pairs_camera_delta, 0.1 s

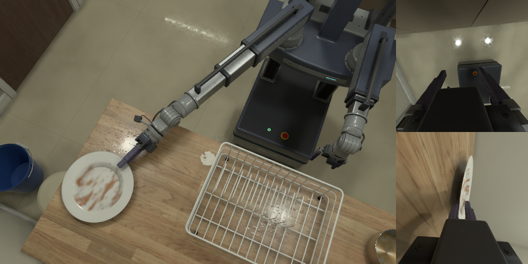R -268 116 1137, -71 70 0, -18 -19 -96, 14. L 517 125 1329, -1 35 94, -92 -38 14, 80. Camera 2047, 1 -36 -93

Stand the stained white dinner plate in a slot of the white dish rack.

R: position x=+0 y=+0 z=-1 rotation rx=+0.1 ry=+0.0 rz=+0.1 grip=+22 | L: position x=+0 y=+0 z=+0
